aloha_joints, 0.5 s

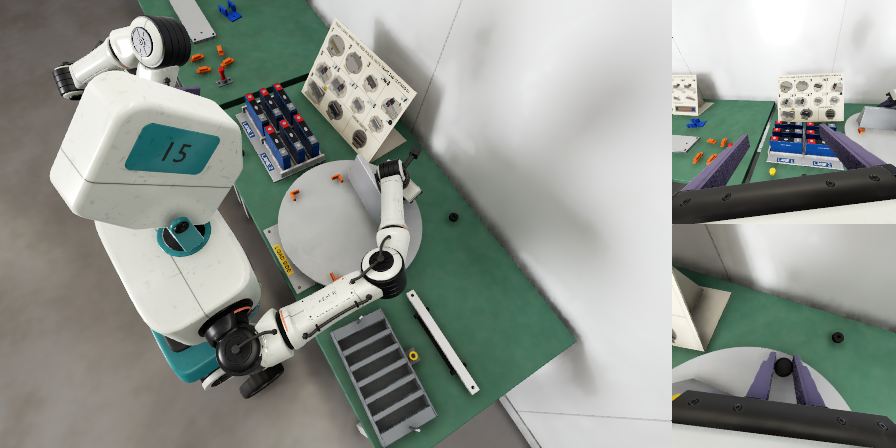R joints 100 11 -113 64 -98 56 56, 699 -72 99, 52 2 -85, 6 -100 1, 30. L joints 146 3 71 140 83 107 -136, 267 474 339, 90 5 -44, 10 -99 8, 128. Torso joints 320. Base. Camera 105 -384 1096, 30 31 -90, 81 -59 6
[2.545, 0.058, 1.243, 2.445, 1.447, 1.868, -2.377, 1.00, 1.741, 0.195, -1.977, 1.112, -1.716, 0.969, 0.981, 0.23, 0.320, 0.000, 0.000, 0.000]

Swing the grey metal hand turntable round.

[2.548, 0.061, 1.240, 2.445, 1.443, 1.869, -2.381, 1.00, 1.739, 0.168, -1.966, 1.101, -1.702, 0.982, 0.989, 0.37, 0.320, 0.000, 0.000, 0.000]
